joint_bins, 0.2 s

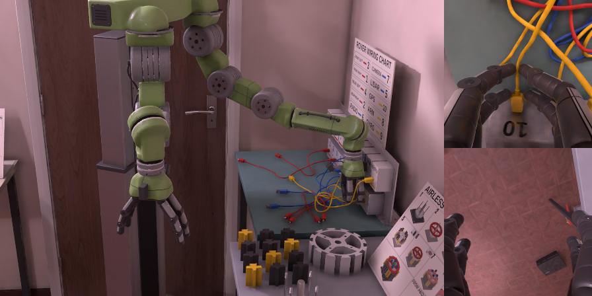R joints 63 4 82 31 109 160 42, 296 -618 265, 0 0 -100, 100 7 0, 126, tips 18 -74 147, 18 74 147, -18 74 147, -18 -74 147. L joints -3 30 29 29 34 -100 -31, 650 154 50, 7 -6 -100, -43 90 -9, 1, tips 18 7 148, 18 -10 148, -18 -16 147, -18 16 146. Torso joints 807. Base. Camera 847 -1629 918, -33 87 -37, 93 36 1

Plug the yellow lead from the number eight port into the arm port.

128 128 128 128 128 128 128 255 128 128 128 128 128 128 128 128 128 128 128 128 128 128 128 128 128 128 128 0 128 111 116 128 150 110 128 152 112 128 104 113 128 128 128 128
